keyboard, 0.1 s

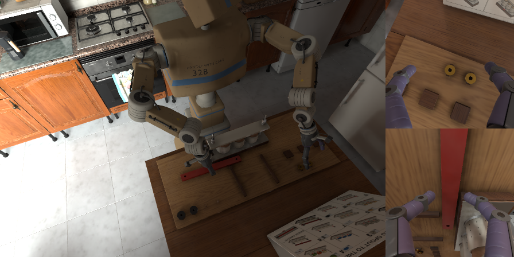R 19 914 423, 24 97 9, -32 0 95, 45, tips 0 -31 146, 0 30 147. L 470 875 433, 37 85 -38, -72 0 -70, 109, tips 0 64 146, 0 -62 147. Base. Camera 963, -6 82 57, 100 7 0

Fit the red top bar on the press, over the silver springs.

R> f4 L> x1
